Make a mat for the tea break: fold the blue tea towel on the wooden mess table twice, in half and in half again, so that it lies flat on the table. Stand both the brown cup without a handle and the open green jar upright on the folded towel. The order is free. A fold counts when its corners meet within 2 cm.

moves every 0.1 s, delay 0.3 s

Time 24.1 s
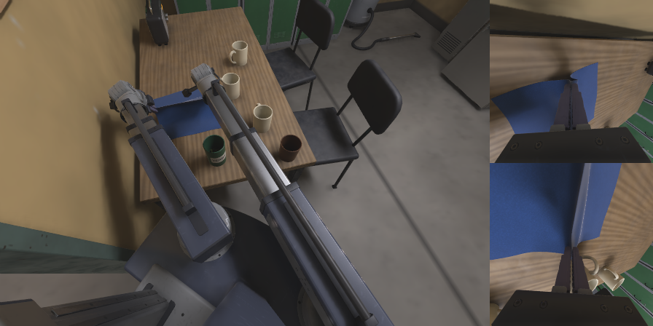C561 R461665427498584555469448579003e475613372 L401665407499584555469448579003e418613353

R531480493514513500500 L523480522513513500500
R532479492514512503500 L525479524514512504500
R531478492515511505500 L526478524515511506500
R529478492515510507500 L526477524515510507500
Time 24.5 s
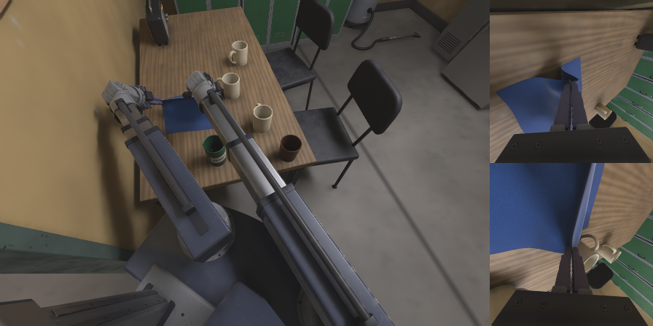C561 R471659424515574566478438575003e473612363 L408659414516574566477438575003e414612353

R528477492515509507500 L526476523515509508500
R526475492516509507500 L526475523516508508500
R524473492516508507500 L526473522517507507500
R520471493517506506500 L525470519517506506500
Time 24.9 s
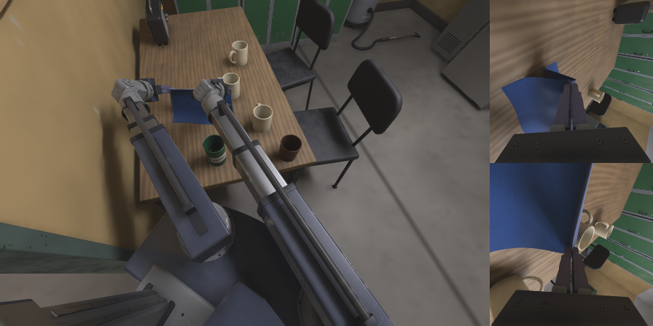C561 R482651421520561577494422563003e480613352 L418651424521561577493423563003e419613355

R517469494517505505500 L522468516518505505500
R512471496515503502500 L515470511515503503500
R507477498511501500500 L508476506512502501500
R503486499506501499500 L503485503
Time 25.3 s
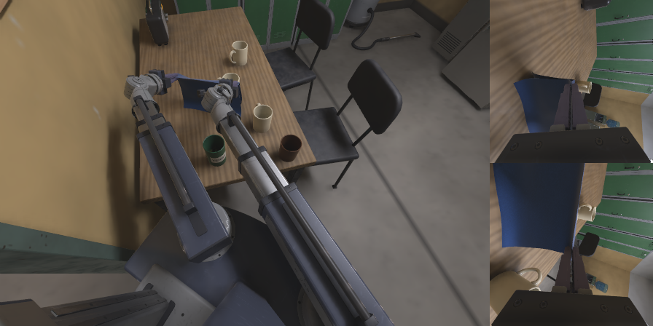C561 R490640418523544587507410544003e487613343 L428641432523544587506411544003e426613356

R501493500503501500500
L501497500
L501498499500500500500
hold
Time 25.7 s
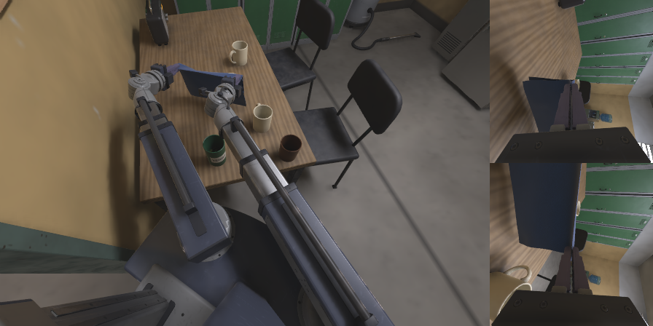C561 R492633418525533591508405532003e489613339 L431633434525533591508405531003e428613355

hold
L501499500
hold
hold
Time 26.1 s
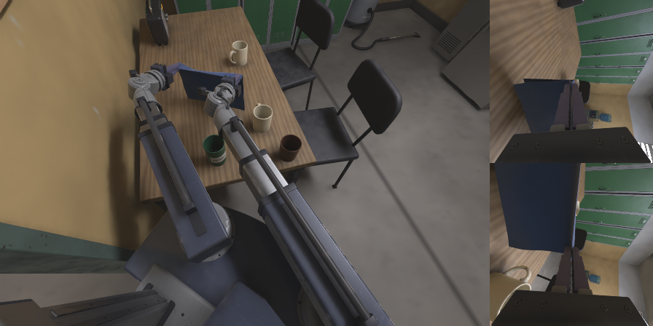C561 R492633418525532591508405531003e489613339 L431633434525532591508405531003e428613355

hold
hold
hold
hold
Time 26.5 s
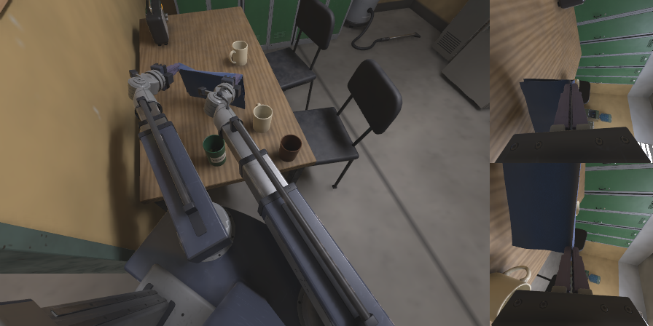C561 R492633418525532591508405531003e489613339 L431633434525532591508405531003e428613355

hold
hold
hold
hold
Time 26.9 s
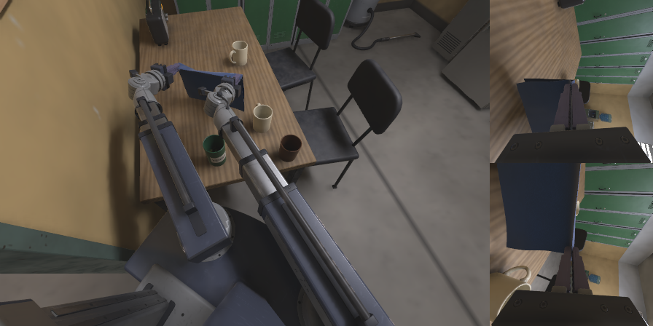C561 R492633418525532591508405531003e489613339 L431633434525532591508405531003e428613355

hold
hold
hold
hold
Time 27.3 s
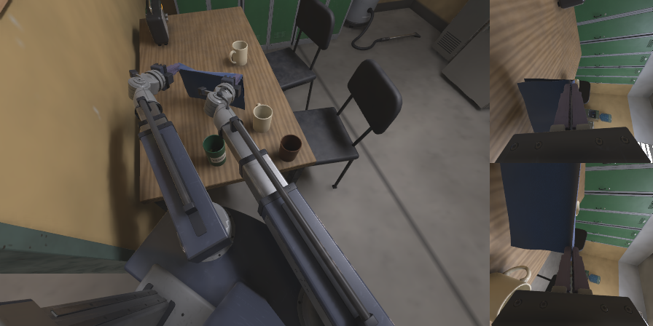C561 R492633418525532591508405531003e489613339 L431633434525532591508405531003e428613355

hold
hold
hold
hold
